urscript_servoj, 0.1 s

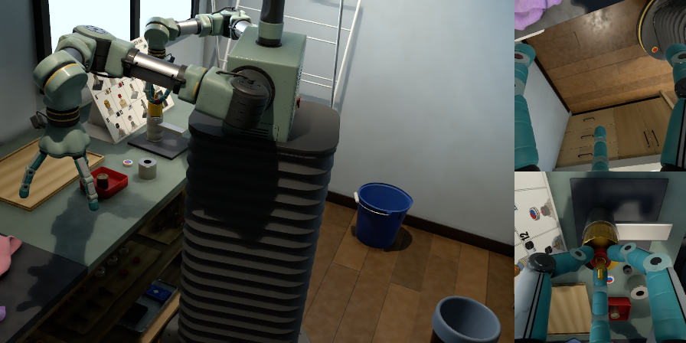R joints 76 67 -81 111 -131 106 58, 431 -374 974, 0 0 -100, -67 74 0, 18, tips 0 -16 146, 15 9 146, -14 8 146. L joints 101 -4 80 110 -64 -118 22, 348 492 1138, 0 0 -100, 0 -100 0, 142, tips 0 82 147, 71 -41 147, -71 -41 147. Torso joints 438. Base. Camera -110 1422 1786, 7 -86 -50, -98 -15 11
servoj([1.3246, 1.1758, -1.4222, 1.9431, -2.2811, 1.8514, 1.0128]) # right
rq_move(223) # right
set_thumb([0.000, -0.016, 0.146]) # right
set_index([0.015, 0.009, 0.146]) # right
set_middle([-0.014, 0.008, 0.146]) # right
servoj([1.7636, -0.0659, 1.3988, 1.9157, -1.1158, -2.0663, 0.3893]) # left
rq_move(0) # left
set_thumb([0.000, 0.082, 0.147]) # left
set_index([0.071, -0.041, 0.147]) # left
set_middle([-0.071, -0.041, 0.147]) # left
set_torso([0.438])
set_base([0.000, 0.000, 0.0000])

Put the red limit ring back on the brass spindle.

servoj([1.3245, 1.1744, -1.4205, 1.9439, -2.2811, 1.8544, 1.0220]) # right
rq_move(247) # right
set_thumb([0.000, -0.016, 0.145]) # right
set_index([0.014, 0.008, 0.145]) # right
set_middle([-0.013, 0.007, 0.145]) # right
set_base([0.000, 0.000, -0.0001])
